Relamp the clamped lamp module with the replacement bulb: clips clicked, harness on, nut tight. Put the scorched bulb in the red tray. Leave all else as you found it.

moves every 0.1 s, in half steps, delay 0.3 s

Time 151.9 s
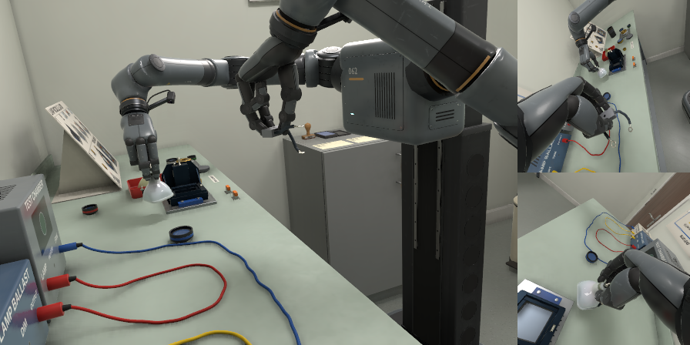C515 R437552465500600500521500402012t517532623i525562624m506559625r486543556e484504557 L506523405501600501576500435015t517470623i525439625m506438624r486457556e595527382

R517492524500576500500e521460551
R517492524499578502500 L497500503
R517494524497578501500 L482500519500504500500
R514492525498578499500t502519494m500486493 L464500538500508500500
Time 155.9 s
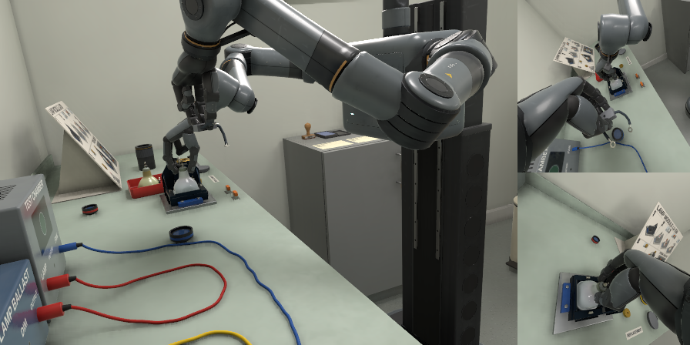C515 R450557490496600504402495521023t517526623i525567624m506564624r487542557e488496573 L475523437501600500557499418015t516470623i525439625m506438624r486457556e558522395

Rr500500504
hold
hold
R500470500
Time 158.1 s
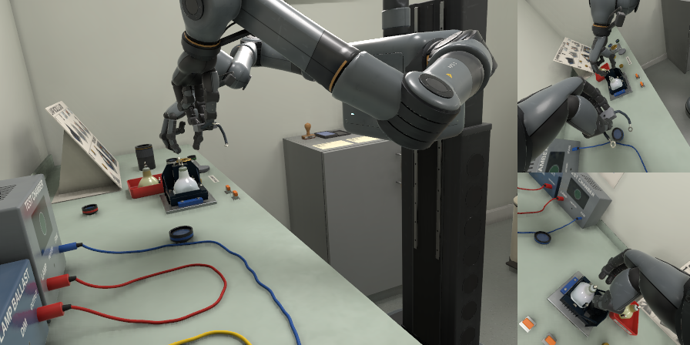C515 R453544492496600500414496449034t517521623i526572624m506572624r487540567e500490593 L475523437501600500557499418015t516470623i525439624m506438624r486457556e558522395

Rt501478496m500488468
Rm500497480
Rm500499491
Rm500500495
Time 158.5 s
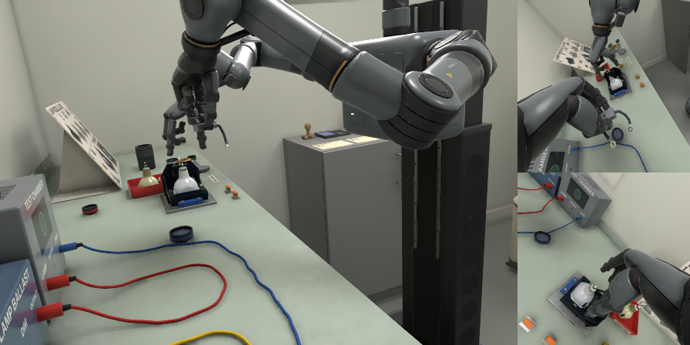C515 R453544492496600500414496449061t516495624i528601625m506545590r487540567e500490593 L475523437501600500557499418015t516470623i525439624m506438624r486457556e558522395

Ri500502499
hold
R502500501500498500500t500510502i500499500
R511500504500490500500t499515502i499494500
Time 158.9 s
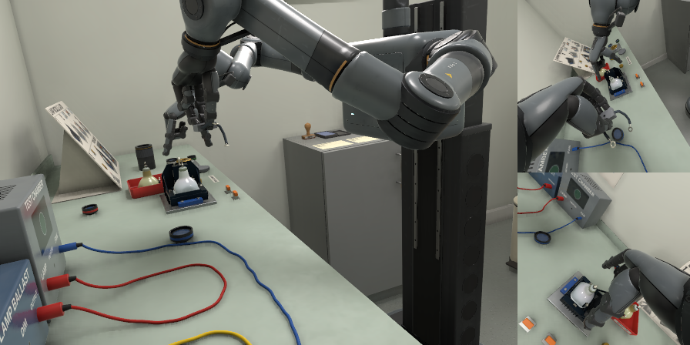C515 R453544492496600500414496449070t517487622i529603624m506544576r487540567e500490593 L475523437501600500557499418015t516470623i525439624m506438624r486457556e558522395

R522500511501480498500t499518502i499491500
R536502518501466498500t500514500i499491499
R547506523501454498500t500512500i499491499
R551526524501440498500t500513500i499490500
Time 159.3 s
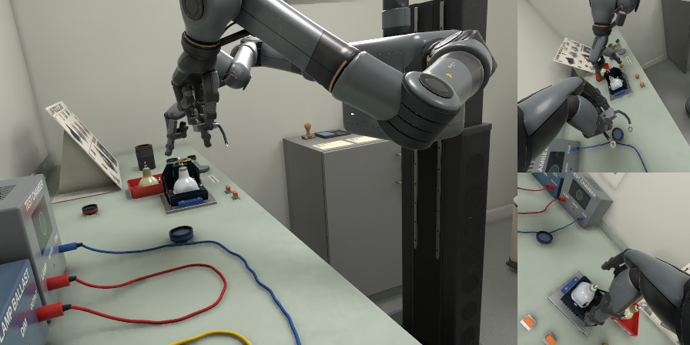C515 R455544492496600500417497445056t517497623i528597626m506544575r487540567e501489595 L475523437501600500557499418015t516470623i525439624m506438624r486457556e558522395

R550550521501430498500t500515500i499488500 Lt503480494i500510497
R542568518501428496500i499488500
R537576516501426496500i499488500
R529570513501434496500t500498500i500498500
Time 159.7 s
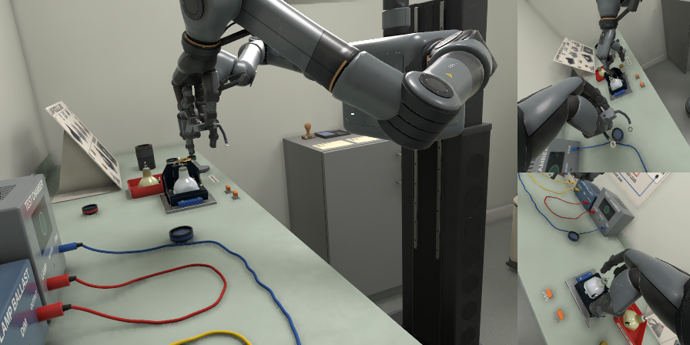C515 R465548497497600499444498417034t517513624i527585625m506544575r487540567e509489603 L475523437501600500557499418015t516470623i525439624m506438624r486457556e558522395

R524556511501446498500t500506499i499492499m500500498r500500498e484508487
R515542506501460498500t499500500i500497500m500500499r500499500e482506485
R506530502500472500500t500503499i499494499r500499500
R500516500500486500500t501511498i499487497m500500498r500500498
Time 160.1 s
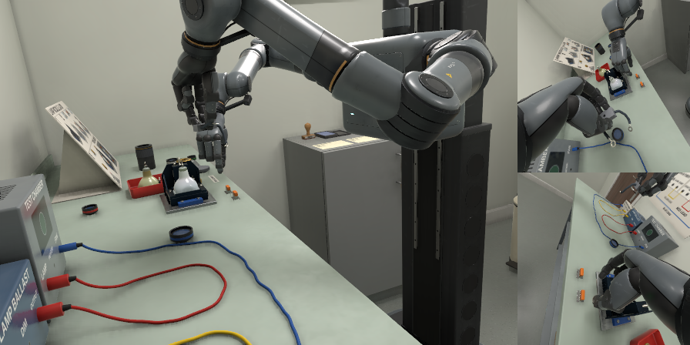C515 R472563501500600500492500400021t517521624i526574625m506544575r487540567e507491602 L475523437501600500557499418014t517469623i525438625m506438624r486457556e558522395

Rt500499500i500501500m500500501r500501501
Rt500497501
Rr500500502
hold
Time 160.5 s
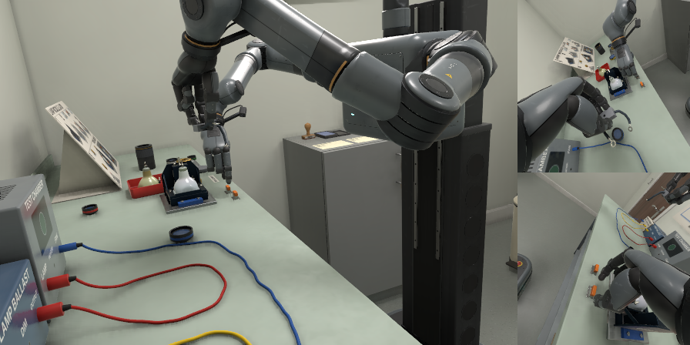C515 R473569501500600499509499400009t517528622i525563623m506544573r487540565e505493601 L475523437501600500557499418014t517469623i525438625m506438624r486457556e558522395

hold
R502508501501506498500
R503518503501512498500
R503526503500510500500
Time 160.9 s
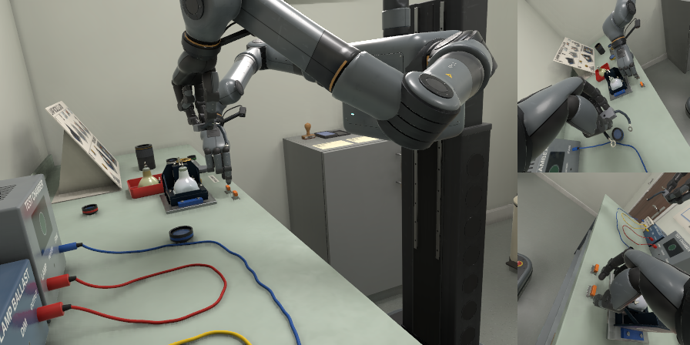C515 R473569501500600499509499400018t517523624i526570625m506544575r487540567e505493601 L475523437501600500557499418014t517469623i525438625m506438624r486457556e558522395

R502528501
R500518500
hold
hold
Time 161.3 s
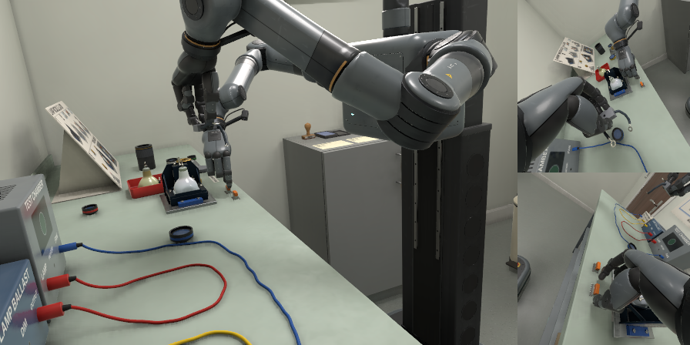C515 R473573502501600500503500400018t517523624i526570625m506544575r487540567e505494601 L475523437501600500557499418014t517469623i525438625m506438624r486457556e558522395

Rt500504500i500498500
Rt500506500i500496500
Rt500506500
Rt500505500i500496500
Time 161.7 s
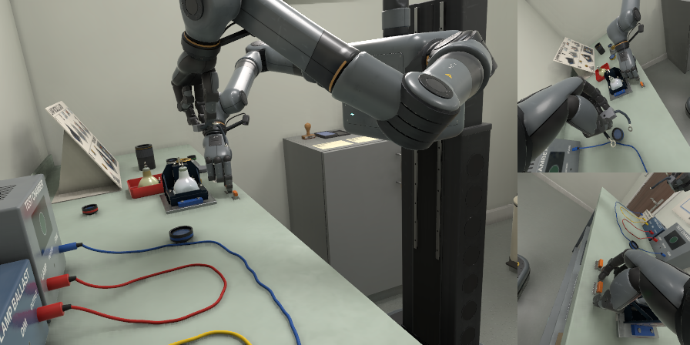C515 R473574502501600500503500400018t517523624i526570625m506544575r487540567e505494601 L475523437501600500557499418014t517469623i525438625m506438624r486457556e558522395

Rt500504500i500496500
Rt500504500i500496500
Rt500501500i500499500
Rt501509497i499492497m500500499r500500498
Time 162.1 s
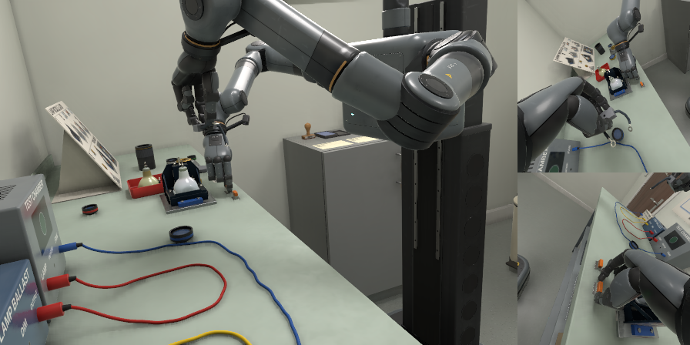C515 R473574502501600500503500400009t517529624i525566625m506544575r487540567e505494601 L475523437501600500557499418014t517469623i525438625m506438624r486457556e558522395

Rt502517494i499484494m500500497r500500497
Rt502523491i498478491
Rt503521492i498479492m500500497r500500497
R500498500m500500497r500500497
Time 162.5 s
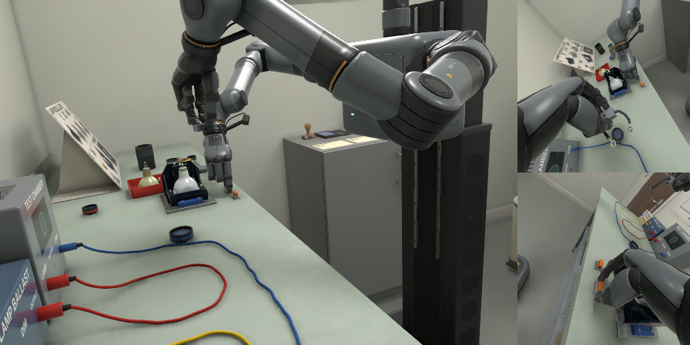C515 R473574502501600500503500400006t516531623i525564624m506544574r487540566e505494601 L475523437501600500557499418014t517469623i525438625m506438624r486457556e558522395

R500484500t506520493m500500497r500500497
R500470500t507520493i498478491m500500497r500500497
R503464499
R503468499m500500497r500500497
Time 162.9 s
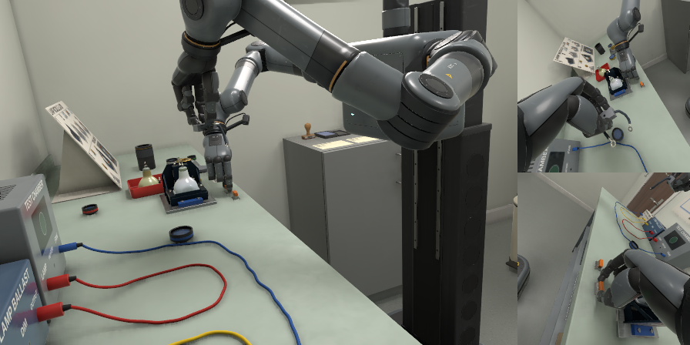C515 R473574502501600500503500400004t514533622i525564624m506544570r487540562e505494601 L475523437501600500557499418014t517469623i525438625m506438624r486457556e558522395

R500480500
hold
Rm500500497r500501499
R500500500
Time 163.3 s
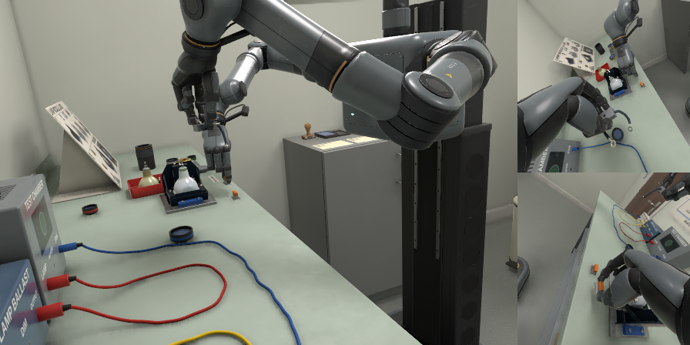C515 R473567502500600500503500400004t515533623i525563624m506544568r487540560e507492602 L475523437501600500557499418014t517469623i525438625m506438624r486457556e558522395

R500494500
R489472496500502500500t507520493m500501499r500501499
R478446491
R469422486501502498500
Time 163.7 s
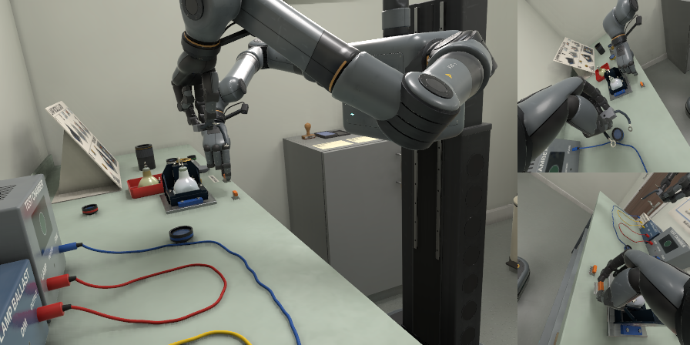C515 R473567502501600500503500400004t515533623i525563624m506544564r487541558e507492602 L475523437501600500557499418014t517469623i525438625m506438624r486457556e558522395

R462410481501504496500e488478480
R444418474501504498500
R429438468501504498500
R414466462501504498500
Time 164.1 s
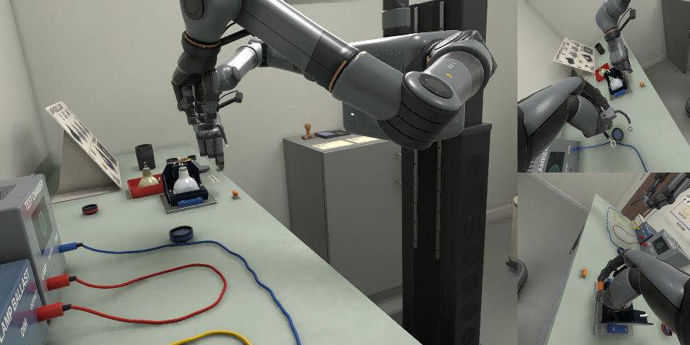C515 R468553499501600500501500400005t516532623i525563624m506545563r487542557e505489599 L475523437501600500557499418014t517469623i525438625m506438624r486457556e558522395

R404490459501504498500
R414520462501504498500e457516434
R432540471
R463560486499502502500
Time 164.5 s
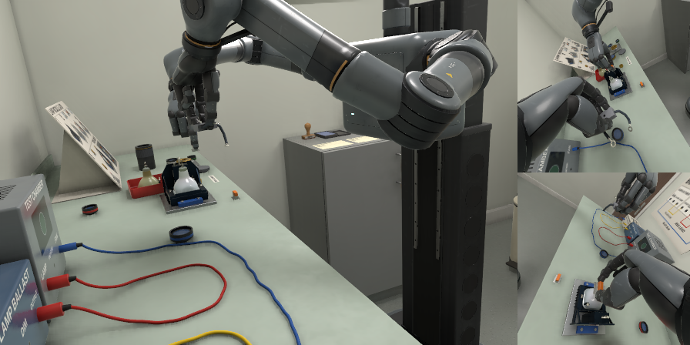C515 R451542492503600500498500400005t516532623i525563624m506545563r487542557e496490587 L475523437501600500557499418014t517469623i525438625m506438624r486457556e558522395

R489574496
R499574502
R502564501
R500538500
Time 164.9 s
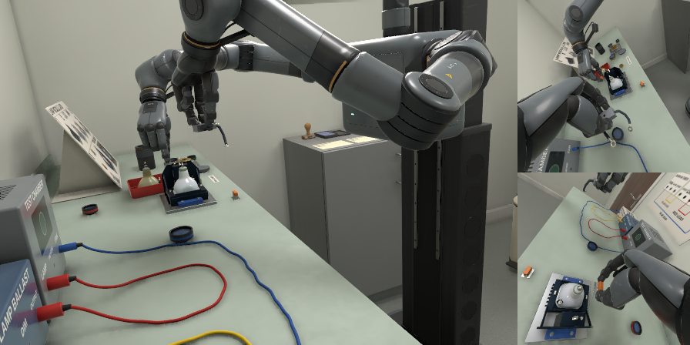C515 R439552487504600501496501400005t516532623i525563624m506545563r487542557e490495579 L475523437501600500557499418014t517469623i525438625m506438624r486457556e558522395

R501512498
R502500501
hold
hold
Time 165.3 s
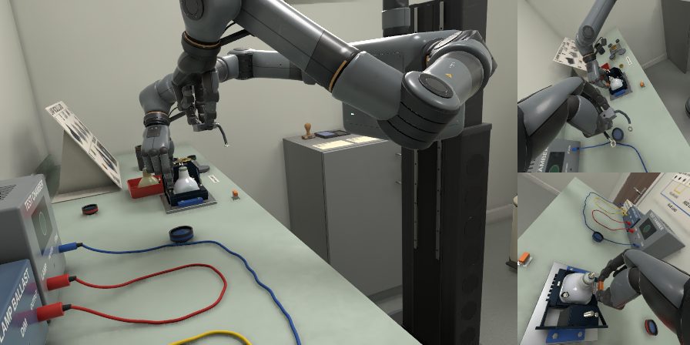C515 R439563487504600500496500400005t516532623i525563624m506545563r487542557e490499579 L475523437501600500557499418014t517469623i525438625m506438624r486457556e558522395

hold
R500502500500496506500e503492503
R501504503498494512500
R501508503496494509500
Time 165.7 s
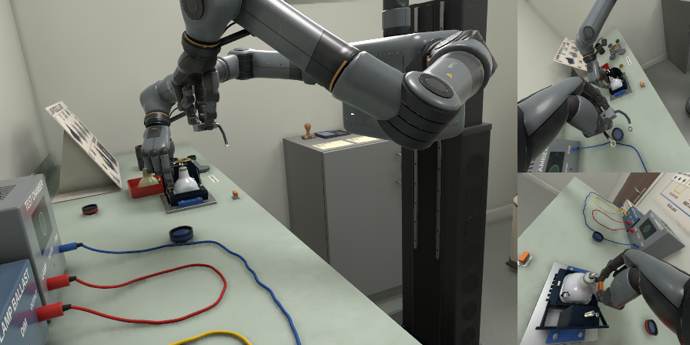C515 R440563487504600500496500400005t516532623i525563624m506545563r487542557e490499579 L475523437501600500557499418014t517469623i525438625m506438624r486457556e558522395

R501514503
R499518502
R500518500
R499514502
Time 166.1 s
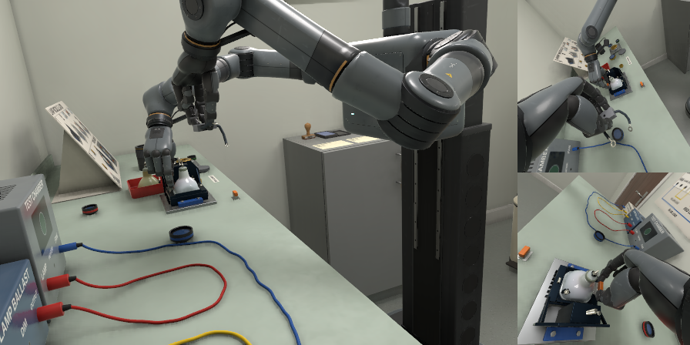C515 R439564487498600499500499400005t516532623i525563624m506545563r487542557e490498580 L475523437501600500557499418014t517469623i525438625m506438624r486457556e558522395

R499506502
R499502502
R501500503
R501496503
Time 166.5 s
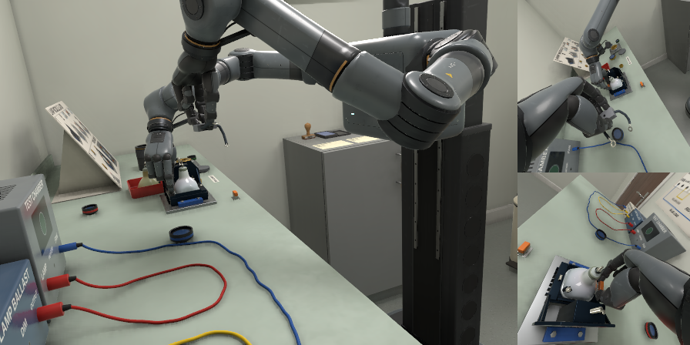C515 R439566487498600498500498400005t516533623i525563624m506545563r487542557e490499580 L475523437501600500557499418014t517469623i525438625m506438624r486457556e558522395

R501494503
R501494503
hold
hold
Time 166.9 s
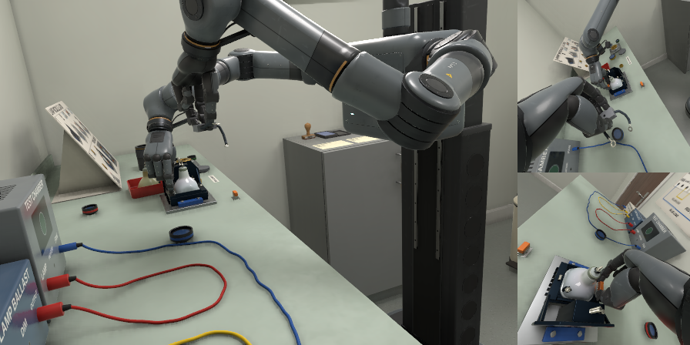C515 R439566487498600499500499400005t516533623i525564624m506545563r487542557e490499580 L475523437501600500557499418014t517469623i525438625m506438624r486457556e558522395

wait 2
Rt503510497i499488496
R501496503t500499500i500499500
Ri500501500
Rt500498500i500501500
Rt500498500i500501500
Rt500497500i500501500
R500500500t500493500i500504499m500499504r500499504
Rt501492501i500505500m500500506r500498506
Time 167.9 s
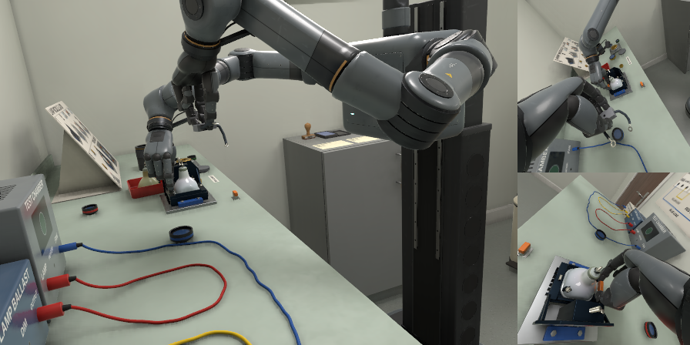C515 R439566487498600499500499400009t516530623i525567625m506545563r487542557e490499580 L475523437501600500557499418014t517469623i525438625m506438624r486457556e558522395

Rt501491501i500503500m500500506r500499507
R501494503t502492501m500500506r500499506
R500470504t502492500i500499500m500500505r500500504
R503440503m500499505
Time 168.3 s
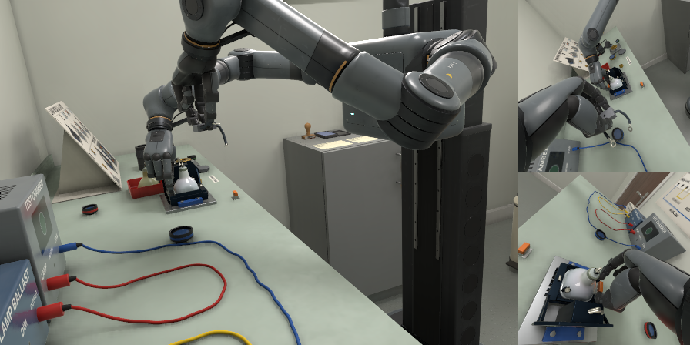C515 R439566487498600499500499400016t516526623i526571625m506544569r487540562e490499580 L475523437501600500557499418014t517469623i525438625m506438624r486457556e558522395

R510414502r500500501e510464508
R522404500499500502500t501499500
R553430501499496508500t499503500
R587464503496494516500t499504500
